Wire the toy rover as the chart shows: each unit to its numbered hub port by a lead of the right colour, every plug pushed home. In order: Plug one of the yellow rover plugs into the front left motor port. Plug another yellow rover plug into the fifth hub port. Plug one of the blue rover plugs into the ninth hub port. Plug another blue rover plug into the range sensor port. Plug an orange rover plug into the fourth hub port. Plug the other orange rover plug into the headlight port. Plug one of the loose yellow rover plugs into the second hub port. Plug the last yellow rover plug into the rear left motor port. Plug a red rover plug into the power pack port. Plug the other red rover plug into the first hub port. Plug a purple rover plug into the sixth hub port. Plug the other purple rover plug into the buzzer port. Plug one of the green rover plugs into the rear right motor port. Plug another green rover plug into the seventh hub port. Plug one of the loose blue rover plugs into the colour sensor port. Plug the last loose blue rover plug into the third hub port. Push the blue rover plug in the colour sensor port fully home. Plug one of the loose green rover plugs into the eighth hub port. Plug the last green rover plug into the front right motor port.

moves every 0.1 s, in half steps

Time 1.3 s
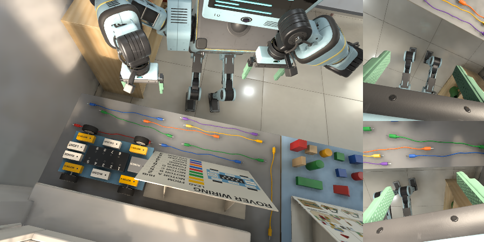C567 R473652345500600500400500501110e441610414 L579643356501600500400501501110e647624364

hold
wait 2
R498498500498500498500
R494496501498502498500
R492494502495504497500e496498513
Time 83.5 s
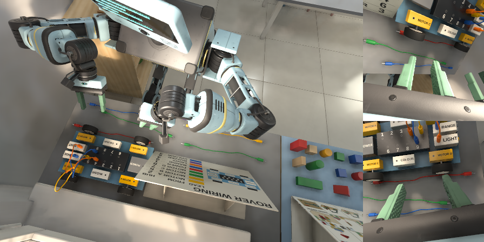C567 R424666331494586449401500511065e362638397 L475663314456590503411456507028e570645313

R526504495 L542504514523480504500
R533504493 L550506517527476503500
R531504494 L548508517529476504500
R526502495 L546508517529476504500
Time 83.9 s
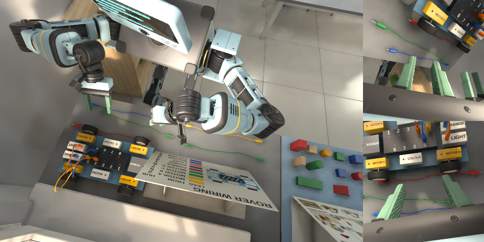C567 R430666330494586449401500511065e366637392 L485664318452587513413454483028e581649316

R520502496 L546510517529476504500
R512500498500498500500 L544514516527476505500
L542520514527476505500
L542522514529476504500
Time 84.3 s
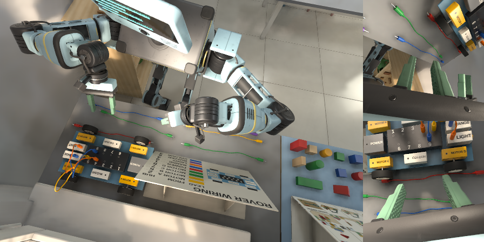C567 R433667330494586449401500511065e368637390 L495667321445581521420457458028e594655321

L542524516529476504500
L542524516529476504500
L542524514529476504500
L542522514527478505500
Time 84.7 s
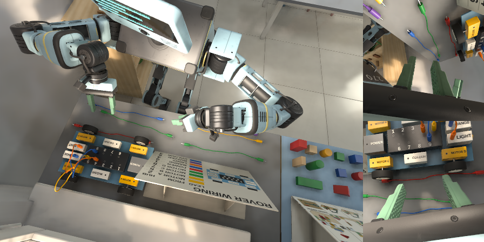C567 R433667330494586449401500510065e367637390 L503672325439574527430465437028e607660331

L542522514527478505500
L542522514529476502500
L542522514529476502500
L541522512527476505500
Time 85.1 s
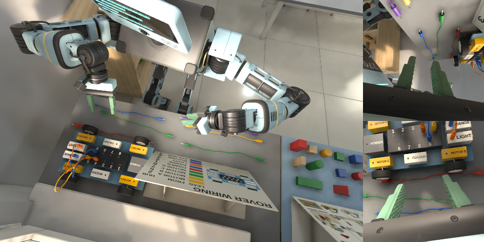C567 R433667330494586449401500510065e367637390 L513677328430565530446481418028e619662344

L541524512527476505500
L537526513527478505500
L531532512525480503500
L516548509517486503500
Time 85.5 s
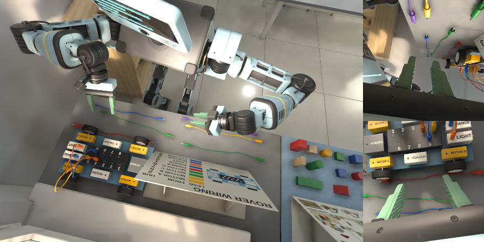C567 R433667330494586449401500510065e367637390 L521683331423556530462497407028e627660358

L500562508508492500500
L493554505
L493536504500500500500
L496518501
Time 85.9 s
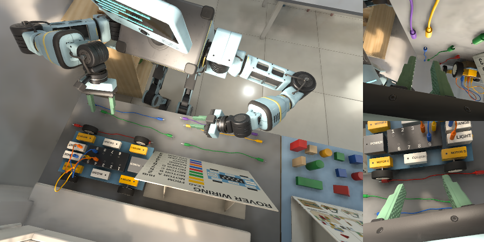C567 R432667330494586449401500511065e367637390 L520694333421554529466500406028e628661360

hold
L500500500
hold
L500502500
L498516500
L494534503
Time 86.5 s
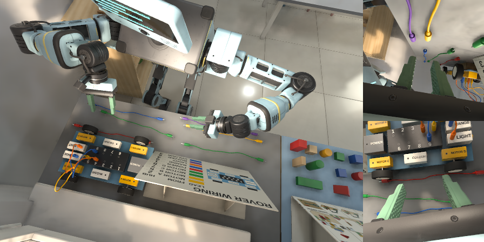C567 R433667330494586449401500510065e367637390 L520696333421554529465500406028e628661359

L489550504
L487556505
L493544504
L496524503
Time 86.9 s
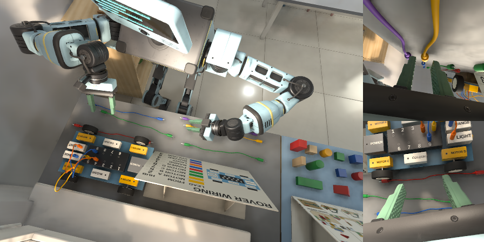C567 R433667330494586449401500510065e367637390 L518707334421554529465500406028e626664357

L498510500
hold
hold
L500500500500498500472
